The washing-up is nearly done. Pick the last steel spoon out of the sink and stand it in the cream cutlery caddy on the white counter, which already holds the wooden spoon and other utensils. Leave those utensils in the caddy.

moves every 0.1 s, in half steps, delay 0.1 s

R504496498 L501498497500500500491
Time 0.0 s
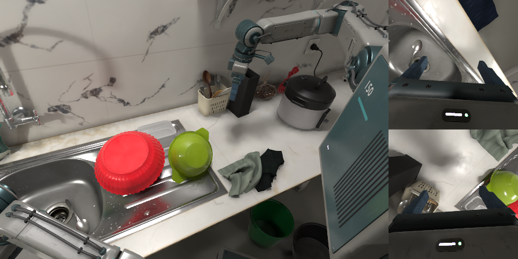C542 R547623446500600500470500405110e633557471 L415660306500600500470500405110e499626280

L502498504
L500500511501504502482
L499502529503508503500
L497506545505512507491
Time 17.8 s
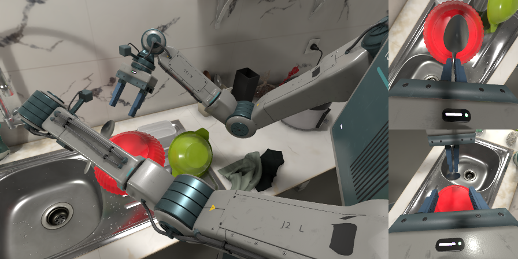C542 R452614391463572441415499553066e548620400 L439633372525589539583501444006e504599308

L504496500
R499494492
hold
hold
hold
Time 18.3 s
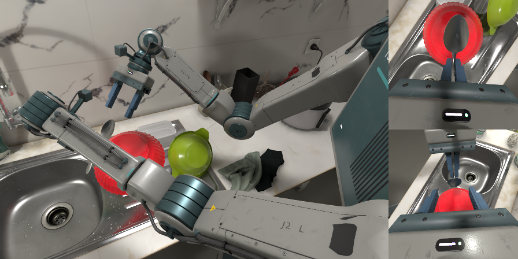C542 R451613389463571441415500553066e546619397 L439633372525588539584500446006e505600308

hold
hold
R503496497
R503494497
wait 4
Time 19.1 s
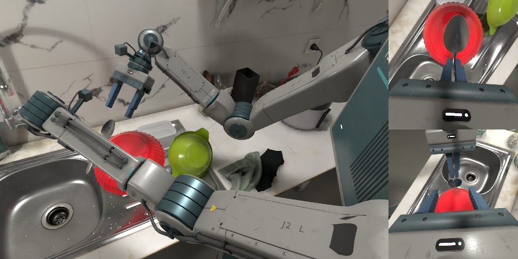C542 R451612389463571441415500553066e546619397 L439633372525588539584500446006e505600308

R500502494500500500497
R497508488
R492516481
R488522477
R485526474
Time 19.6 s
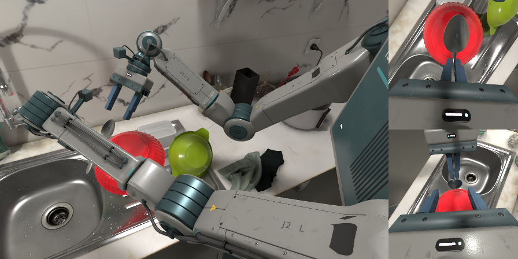C542 R450614387463571441415500553063e546619396 L439633372525588539584500446006e505600308

R483528475500500500496
R482528473
R483528475
R485530474
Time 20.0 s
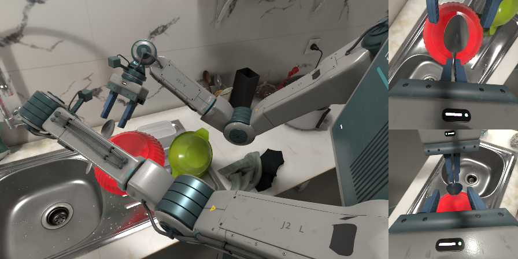C542 R447619383463571440415500553059e545620392 L439633372525588539584500446006e505600308

R483528475500500500497
R486522477
R491516482
R495508489
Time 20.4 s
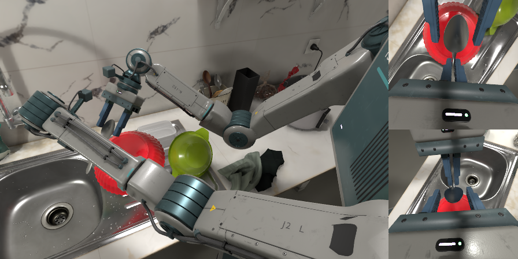C542 R444624379463571440415501553056e544620388 L439633372525588539584500446006e505600308

hold
hold
hold
R502496499500500500495
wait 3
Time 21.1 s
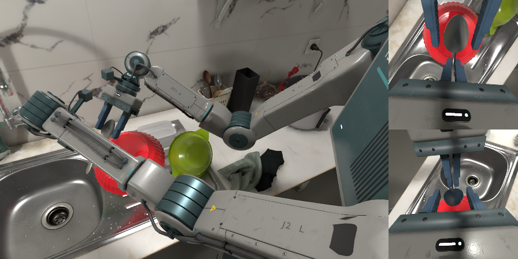C542 R443625379463571440415501553056e544620387 L439633372526588539584500446006e505600308

hold
R501498497500500500495
hold
R501498497500500500495
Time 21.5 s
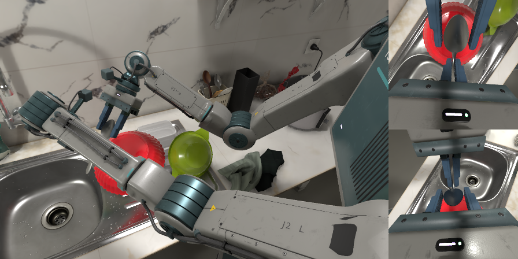C542 R443625379463571440415501553046e544620387 L439633372526588539584500446006e505600308

hold
R504496498501500502495
hold
R504496498500500500495
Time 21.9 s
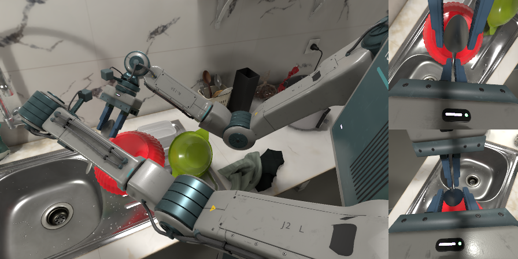C542 R443625379463571440415501553040e544620387 L439633372526588539584500446006e505600308

hold
hold
R501498497500500500500
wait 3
L504496498501498502526
hold
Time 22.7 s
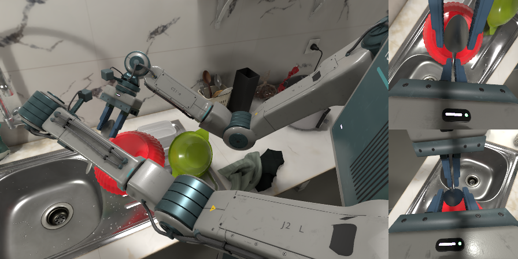C542 R443625378463571440415500553040e544620387 L439633372526588539584500446006e504600308

hold
R502496499 L502496499500500500500
hold
L501498497
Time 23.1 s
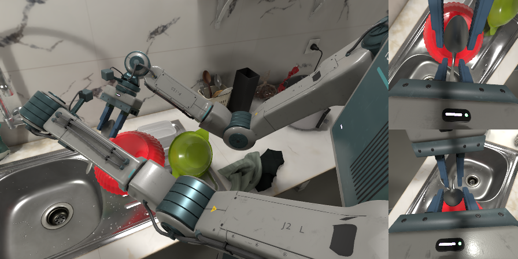C542 R443625378463571440415500553040e544620387 L440633372525588539584500446033e505600308

L500494496500500500510
L499486492
L494474485500500500509
L490464476
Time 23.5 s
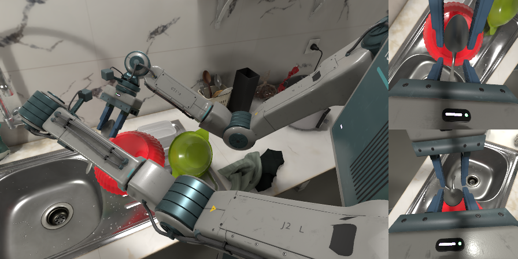C542 R443625379463571440415500553040e544620387 L439633372525589539584500446042e505600308

L486456467500500500510
L482456456
L476460447500500500510
L474466442
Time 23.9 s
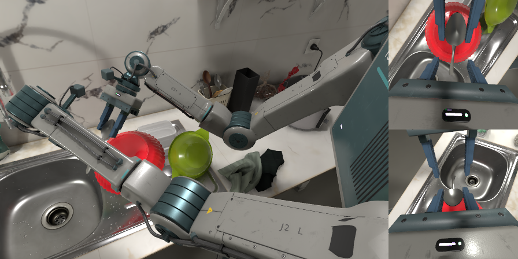C542 R443625379463571440415500553040e544620387 L437627368525589539584500446061e502599306

L473472435500500500510
L470480428
L470488422500500500509
L465498415
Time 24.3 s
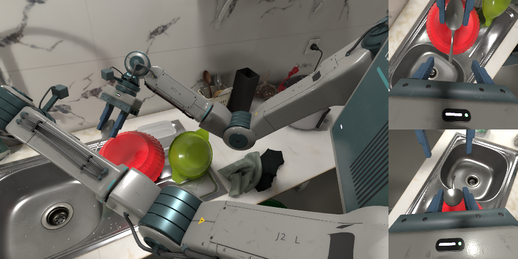C542 R443625379463571440415500553040e544620387 L432622358525589539584500447081e498599300

L464506413500500500510
L464514413
L470518422502500499510
L479516437
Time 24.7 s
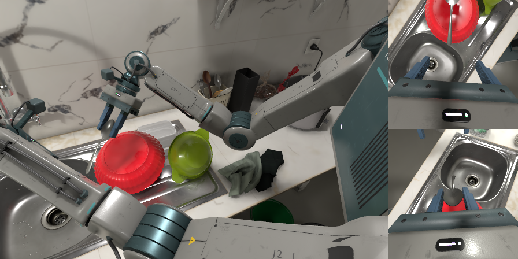C542 R443625378463571440415500553040e544620387 L426623344525589539584500446100e494599291

L489510457
hold
hold
L502498499
